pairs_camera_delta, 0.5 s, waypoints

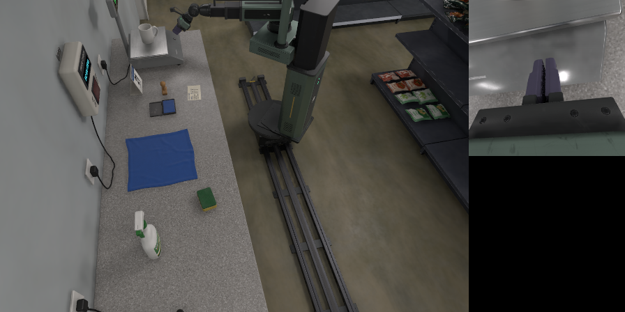R -380 -811 1991, -71 53 47, -20 -78 59, 3. Base. Camera 2131, 0 -60 -80

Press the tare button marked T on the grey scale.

position x=+0 y=+7 z=+9 grip=+4 | base forward=+0 left=+0 turn_left=+0.0
